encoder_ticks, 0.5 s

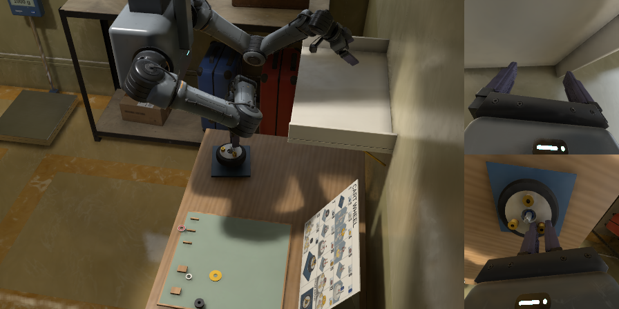R joints 62 -6 -107 92 -77 -28 163, 247 84 88, 0 0 -100, -45 89 0, 17. L joints 46 12 -18 97 -28 -108 42, 662 243 462, 59 38 -71, -22 92 31, 94. Torso joints 618. Base. Camera 529 -1406 1459, -14 71 -69, 98 18 -2
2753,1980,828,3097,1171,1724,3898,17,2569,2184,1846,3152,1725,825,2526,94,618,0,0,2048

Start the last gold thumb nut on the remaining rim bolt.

2758,1979,824,3099,1174,1729,3903,32,2570,2183,1846,3152,1725,824,2525,94,618,0,0,2048
